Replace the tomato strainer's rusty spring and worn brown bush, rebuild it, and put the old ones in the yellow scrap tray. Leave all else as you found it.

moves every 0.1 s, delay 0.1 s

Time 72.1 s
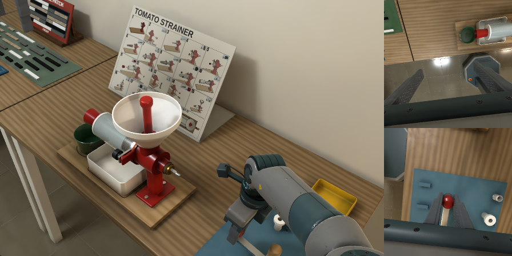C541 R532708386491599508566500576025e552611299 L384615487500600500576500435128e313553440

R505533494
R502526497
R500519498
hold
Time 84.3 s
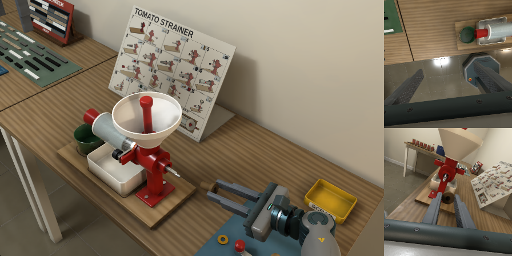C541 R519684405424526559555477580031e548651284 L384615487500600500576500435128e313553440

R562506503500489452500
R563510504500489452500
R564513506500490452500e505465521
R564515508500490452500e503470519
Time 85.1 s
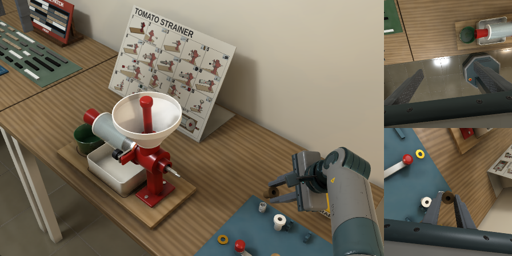C541 R559692409472584546492450586031e552629297 L384615487500600500576500435128e312553440

R565514511501489452500
R564513511501489452500
R564511512501488452500
R562509512501488453500
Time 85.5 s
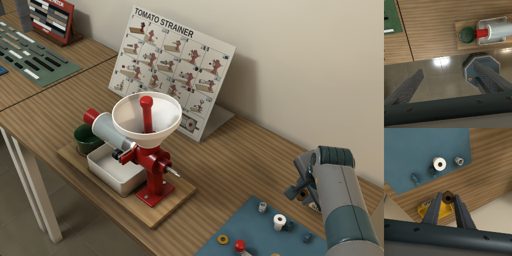C541 R580697412511588545458463583031e552626299 L384615487500600500576500435128e312553440

R559508512501488454500
R549507510501490460500
R537505509502492468500
R522503506502495480500
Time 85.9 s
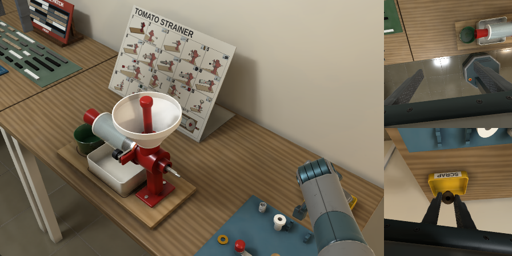C541 R600700416546574549436489576031e551629301 L384615487500600500576500435128e312553440

hold
hold
hold
hold
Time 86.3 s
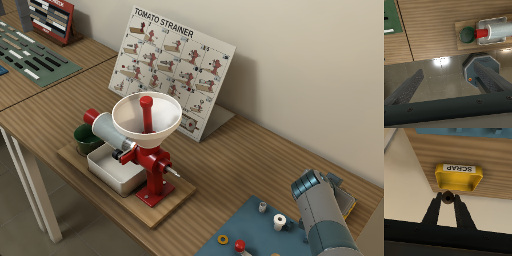C541 R605701417556564552432500573031e551632302 L384615487500600500576500435128e312553440

hold
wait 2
R502510503
R504520506
R505529506
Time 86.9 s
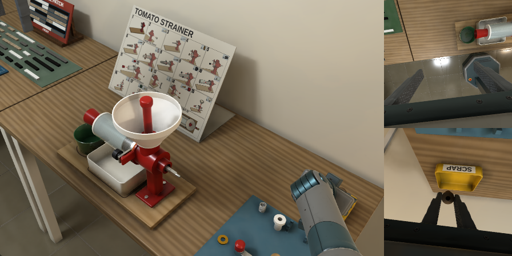C541 R605702418556564552432499573031e551633302 L384615487500600500576500435128e312553440

R504530504
R502525502
R500518500
hold
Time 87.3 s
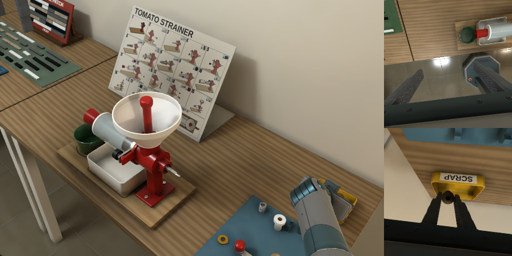C541 R607711420556564552432499573031e549638306 L384615487500600500576500435128e312553440

R499504499500500499514
R499501499500500500506
hold
hold
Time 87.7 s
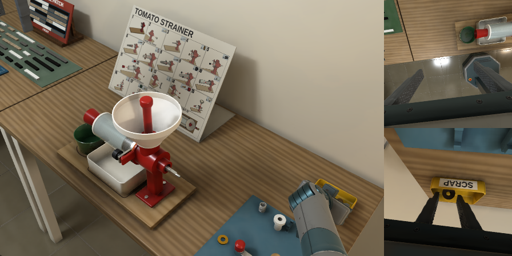C541 R607713420556564552432500573037e549640307 L384615487500600500576500435128e312553440

hold
hold
R499497499
R495486495
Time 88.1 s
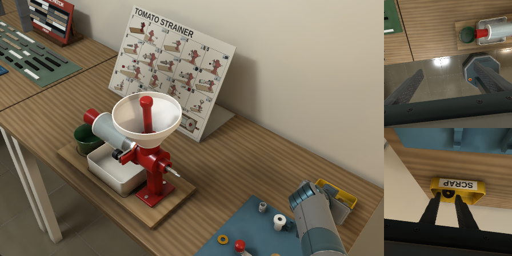C541 R607713420556564552432499573037e549640307 L384615487500600500576500435128e312553440

R491474491500501500504
R483466487500507505500
R476466483500515510500e505477495
R469475483500525518500
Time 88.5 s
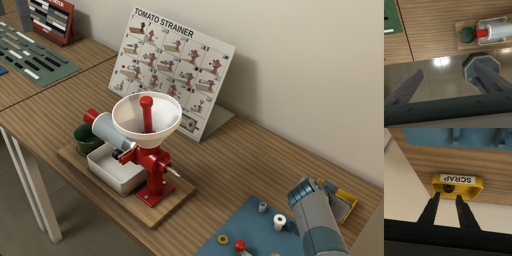C541 R605708418556565551433499575041e550637304 L384615487500600500576500435128e312553440

R464486482499533523500
R461494483499538527500
R459496483498540529505
R456497483499541529500
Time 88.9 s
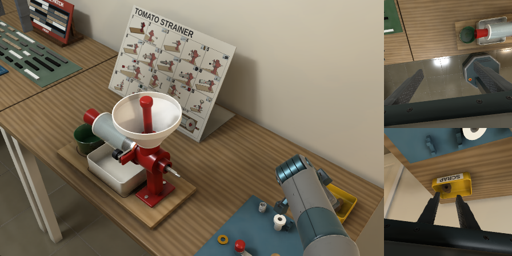C541 R595702413554576535460487591041e550631306 L384615487500600500576500435128e312553440

R455497483499541530500
R454497484499542530500
R454496485499542530500
R454496486498542529500
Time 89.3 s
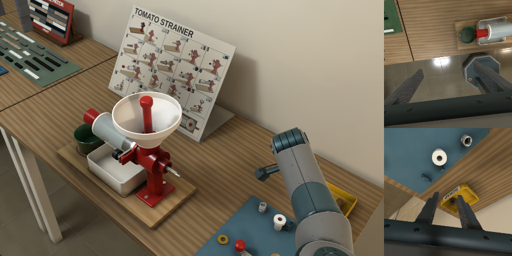C541 R582701408538592514508482598046e549630314 L384615487500600500576500435128e312553440

R454495487498540529500
R460495489499534525500
R468495491499527520500
R479497494499517513500
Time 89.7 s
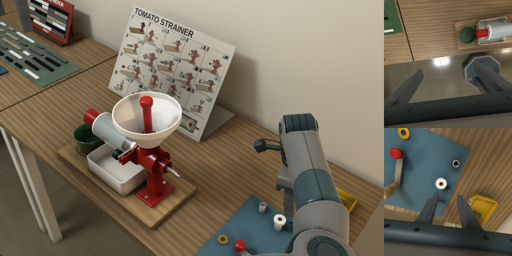C541 R568700404511599501553493585046e547630318 L384615487500600500576500435128e312553440

hold
R496499498500504503500
hold
hold
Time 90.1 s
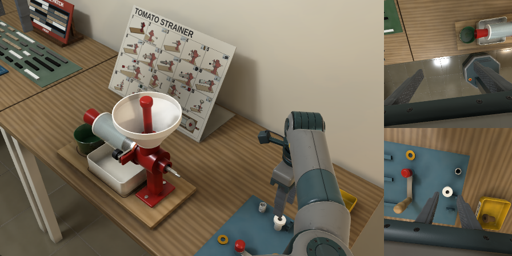C541 R563699403500600500565500576046e547631319 L384615487500600500576500435128e312553440

hold
R499509498
R499519498
R499528497
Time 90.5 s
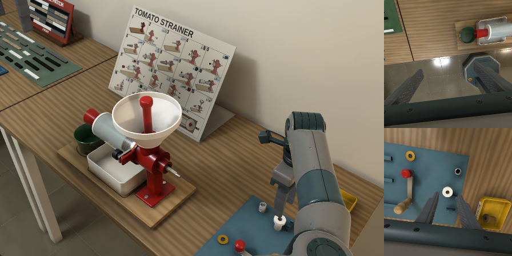C541 R563700403500600500566500575046e547631319 L384615487500600500576500435128e312553440

R500530498
R500527498
R500521499
R500513498
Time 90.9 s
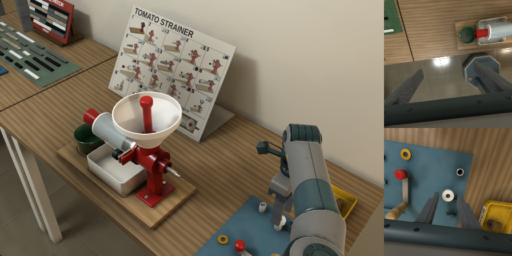C541 R563709402500600500566500576046e546636319 L384615487500600500576500435128e312553440

hold
hold
hold
R500499499500500500460
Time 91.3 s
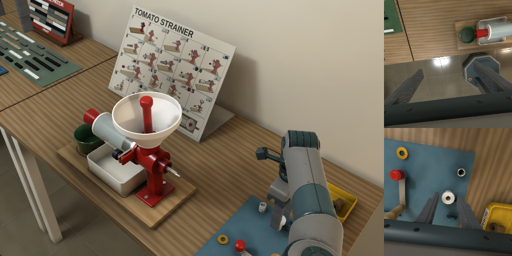C541 R563712402500600500566500576046e546637319 L384615487500600500576500435128e312553440

R500499499500500500460
R499499499500500500460
hold
hold
R500499499
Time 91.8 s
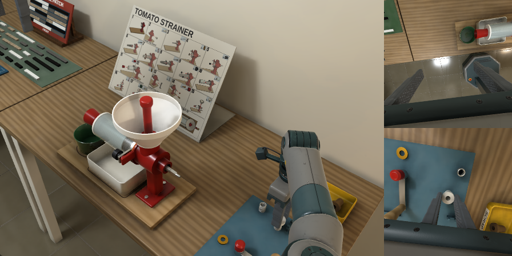C541 R563712402500600500566500576030e546637319 L384615487500600500576500435128e312553440

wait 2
R500484499
R498469499501500500500
R491455499505500505500
R481452497510500511500
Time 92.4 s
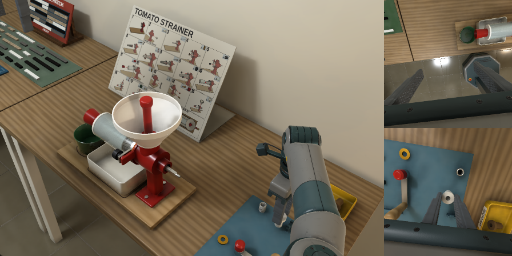C541 R563707402500600500566500575030e546636318 L384615487500600500576500435128e312553440

R466459496518500521500
R454467495525500529500
R445474494530499535500
R441476494532499538500
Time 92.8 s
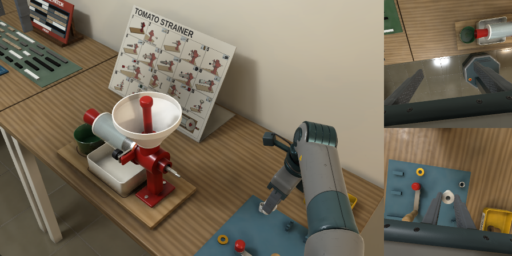C541 R552695402479596519566499575030e549634308 L384615487500600500576500435128e312553440

R439477495534500540500
R439478496534500541500e489548444
R439481499534500541500e483554453
R441483501534500540500e477560463
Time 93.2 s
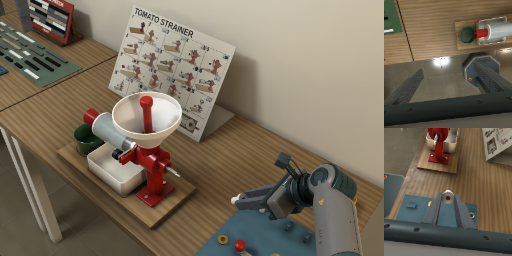C541 R533689400444568548565500576030e549646288 L384614487500600500576500435128e312553440

R442486503534501540500e470569474
R444488504533501538500
R449491510527502531500
R455494515519502522500
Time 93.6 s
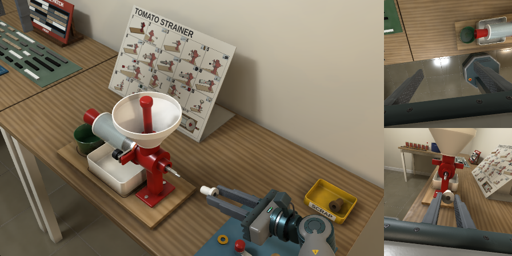C541 R515684402425520563565500576030e541665278 L384615487500600500576500435128e312553440

R464496517511501513500
R473498516
R481499514
R485499510
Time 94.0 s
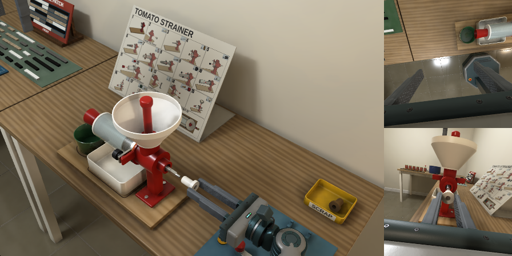C541 R504683407424500565565500576030e534679280 L384615487500600500576500435128e313553440

R490500506
hold
hold
hold
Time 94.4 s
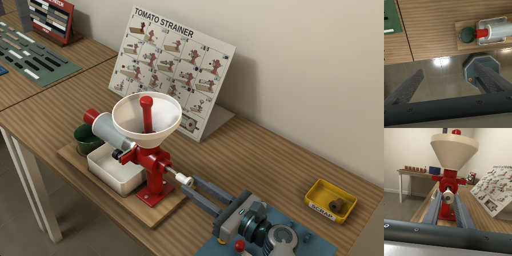C541 R501683409424500565565500576030e533680282 L384615487500600500576500435128e313553440

hold
R492498506
R485497512
R480497516
R480497517
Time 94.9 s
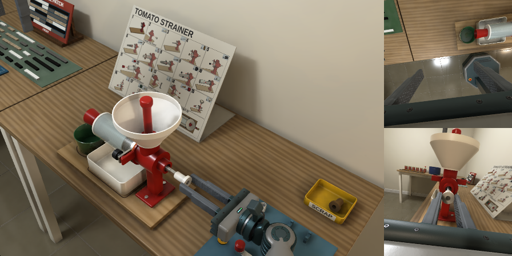C541 R499683411424500565565500576030e532681283 L384614487500600500576500435128e313553440

R480498516
R480498516
R480498515
R479499516e497503516
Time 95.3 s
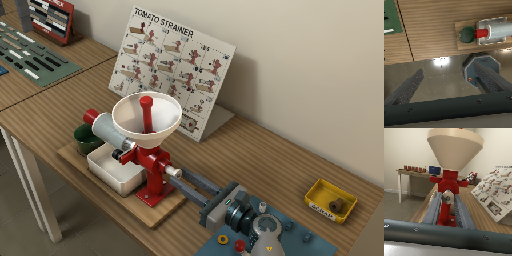C541 R493683416424500565565500576030e532682287 L384615487500600500576500435128e313553440

R481499514
R485499511
R490499506
hold
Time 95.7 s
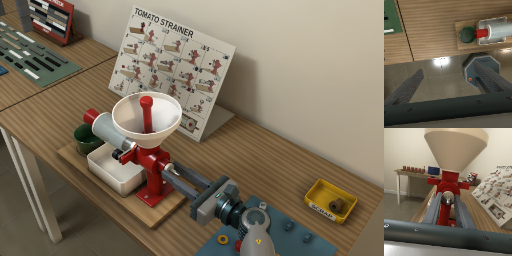C541 R488683421425500566566500575030e531683291 L384615487500600500576500435128e313553440

hold
hold
hold
R497499500
R499499498500500500516
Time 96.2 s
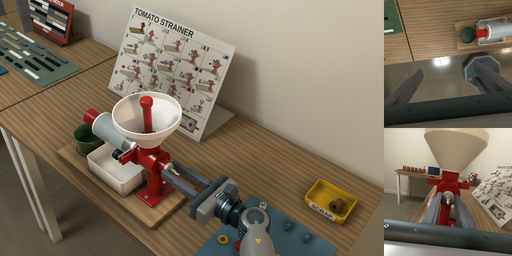C541 R488683421425500566566500575030e531683292 L384614487500600500576500435128e313553440

hold
R499499498
hold
R503499496 L501500496500500499495
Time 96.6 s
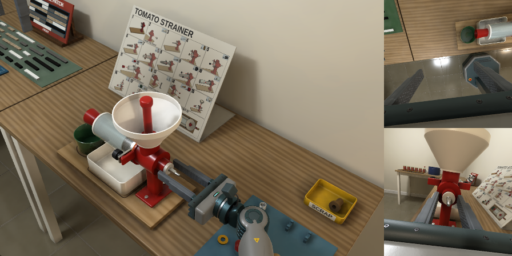C541 R487683421424500565565500576046e531683292 L383615487500600500576500435128e312553440

R509499491 L504505486498499496500
R516499485 L507513473496499491491
R525499477 L512522457492498484500
R531499471 L516530443489497479491
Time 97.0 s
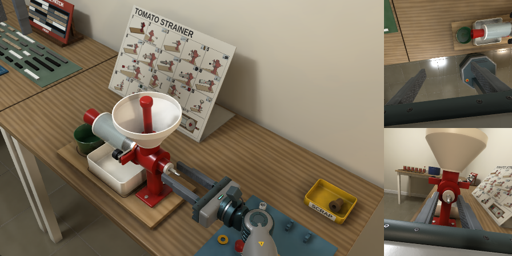C541 R490683418424500565565500576046e531683290 L385617483505600498576494435114e310555440

R530499472 L519534433487497475500
R525499477 L520536429487496474491
R516498485 L521536427486496473500
L521535427486497473491
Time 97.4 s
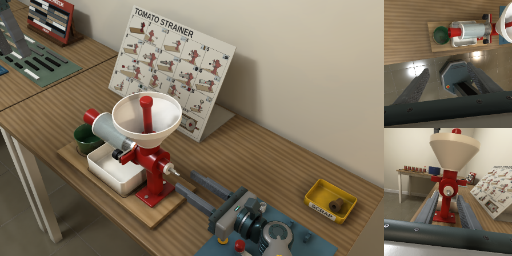C541 R499683410425500566566500575046e533681283 L391628463530594486574468441096e294570440

L520533431486497474500
L519531436487498476500
L522532443487497476491
L529535449487497475500e494624495
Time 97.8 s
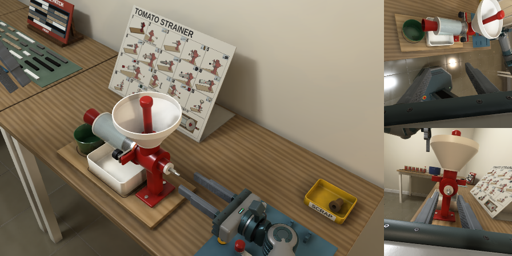C541 R501683409424500566566500576046e533680282 L397639443555580476563441449078e280601440

L537540459486497474491e500615488
L545545471486497473500e506598483
L550548481486497473491e512594480
L553550488487496473500e521598475
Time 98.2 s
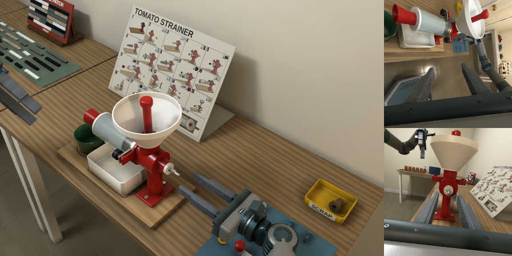C541 R501683409424500566566500576046e533680282 L409652431575557468545419462060e279638438

L555550493487496473491
L558548496487496473500
L560545500487496474491
L563541504487496474500
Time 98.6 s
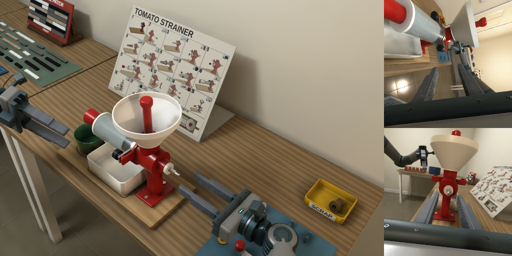C541 R501683409424500566566500576046e533680282 L426667429589527464519405476042e287670429

L559534506489496477496
L549527505491496481500
R500499499 L535517504494497487500
L519510502
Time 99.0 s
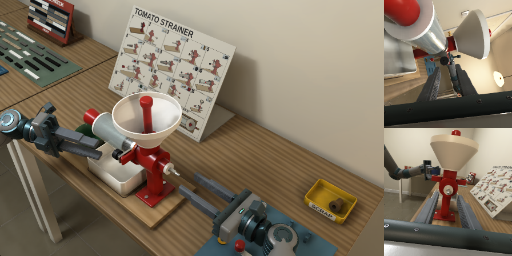C541 R501683409424500566566500576046e533680282 L443678431594500466496401489038e306699415

hold
L502501500
hold
hold
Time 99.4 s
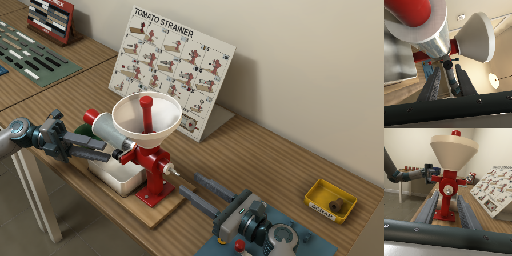C541 R501683409424500566566500576046e533680282 L447680431594495467492401491038e313705411

hold
hold
hold
L498498499
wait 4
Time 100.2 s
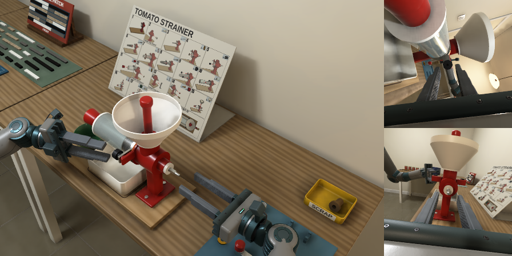C541 R501683409424500566566500576046e533680282 L446679431594496467492401491038e312704411

L507499497
L515499495
L522498493
L524498492
L521498492
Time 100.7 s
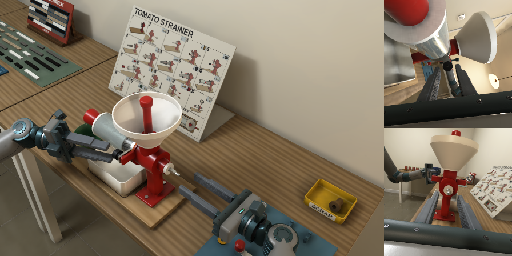C541 R501683409424500566566500576046e533680282 L450679430594495467492401491038e315705412

L515499494
L509499495
hold
hold
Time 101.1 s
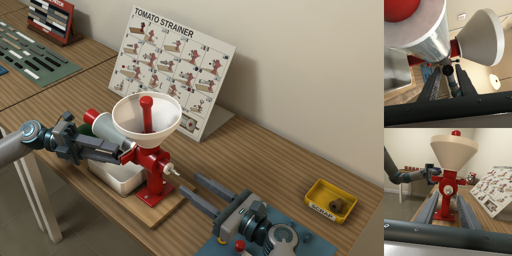C541 R501683409424500566566500576046e533680282 L456679428594495467492401491038e320706414

hold
hold
L499499499500500500462
hold
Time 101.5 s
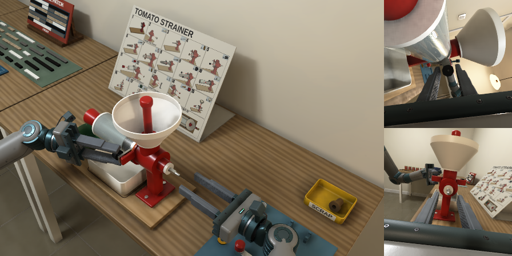C541 R501683409424500566566500576046e533680282 L456679428594496467492401491037e320707414

hold
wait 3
L499499500494500505500
L499500500487500511500
L499500500482500516500
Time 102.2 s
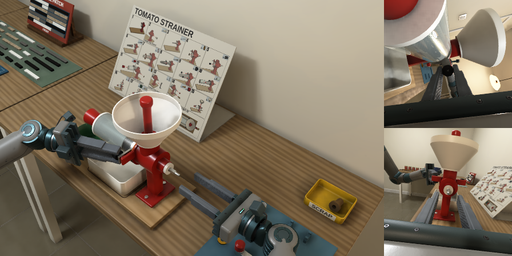C541 R501683409424500566566500576046e533680282 L456679428594497467494400493026e320706414

L499500500480500517500
L499500500479500518500
L499500500479500518500
L499500500479500518500
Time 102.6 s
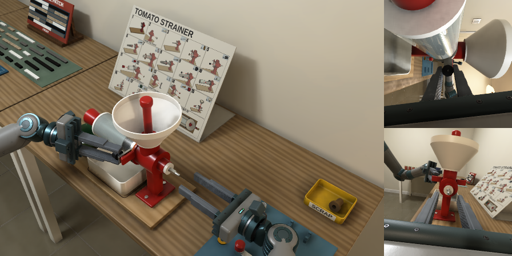C541 R501683409424500566566500576046e533680282 L456679428594507467513402514026e316699423

L499500500479500518500
L499500500479500518500
L499500500480500517500
L499499500486500513500
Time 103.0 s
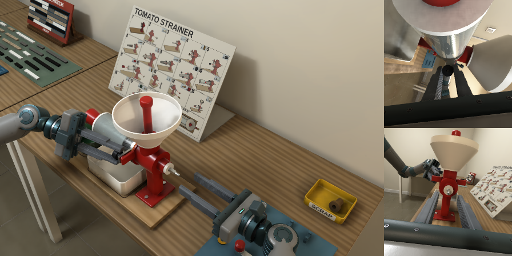C541 R501683409424500566566500576046e533680282 L456679428591518464531412536026e315692431

L499499500492500507515
hold
L499497499
L494488493504500497487
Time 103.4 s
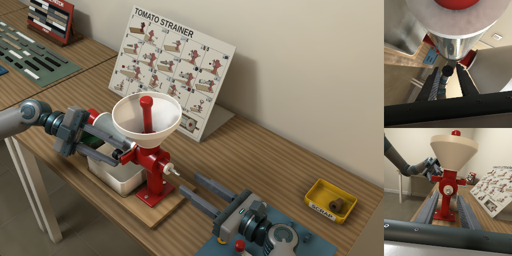C541 R501683409424500566566500576046e533680282 L456679428590522462538419544041e316688436

L490481487509500493500
L487491484512500489500
L489504488513500488500
L503518505510500490500
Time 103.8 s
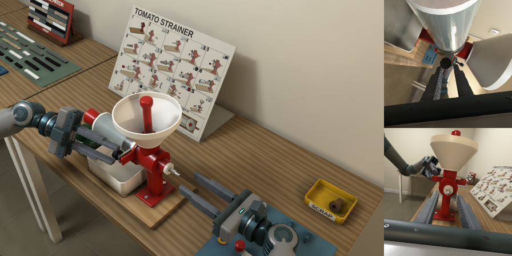C541 R501683409424500565565500576046e533680282 L453676425591519464533413537028e313688434

L518523521
L523513527
L518500520
L498486498
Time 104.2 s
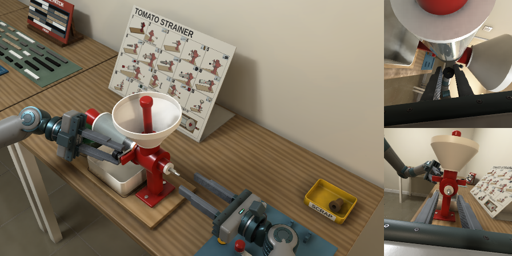C541 R501683409425500566566500575046e533680282 L458680430592514465526408531029e316693430

L481477478
L475484472
L481498479
L502512502
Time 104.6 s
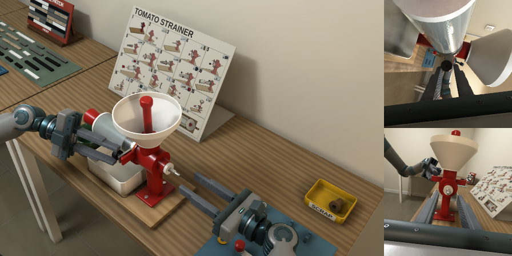C541 R501683409424500565565500576046e533680282 L453677425592516465527409530029e312690432

L519521521
L524512527
L516502518
L497488496e499495505
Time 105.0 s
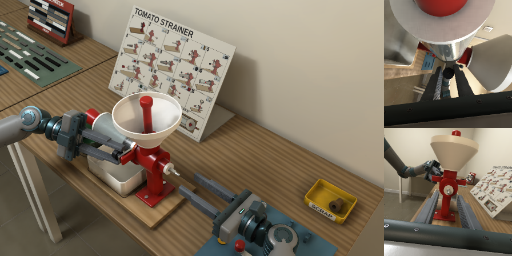C541 R501683409424500566566500576046e533680282 L458681430592514465526408530029e316693430

L480479477e480490500
L475484473e475492493
L482497481
L502511503
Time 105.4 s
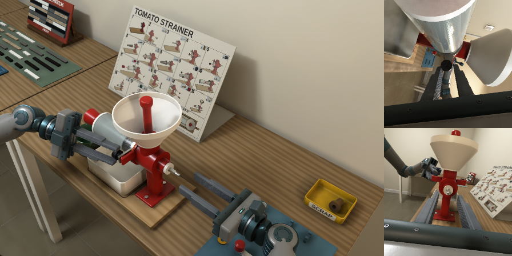C541 R501683409424500565565500576046e533680282 L453677425592515465527409530029e312691431

L519521521
L523512526
L516502518
L497488496
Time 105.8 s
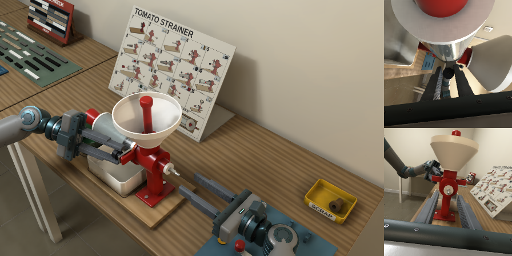C541 R501683409424500566566500576046e533680282 L457681430592515465526408531029e316693430

L480478478
L476485473
L483497481
L502511503
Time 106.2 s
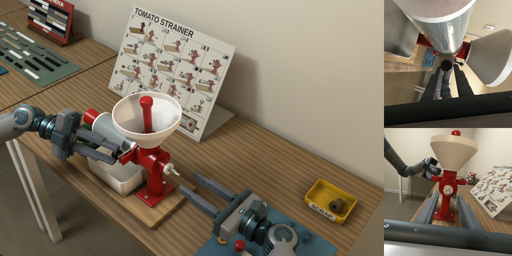C541 R501683409424500565565500576046e533680282 L453677425592516465527409530029e312691431

L519521521
L523512526
L517503519
L503496503
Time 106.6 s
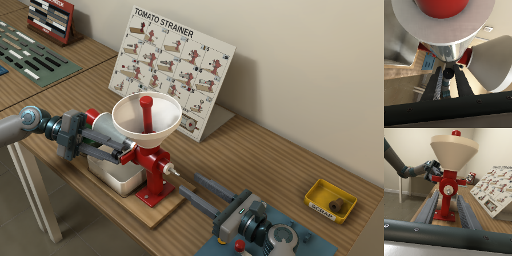C541 R501683409424500566566500576046e533680282 L458680430592514465526408531029e316693430

L491493491
L489493488
L491495491
hold
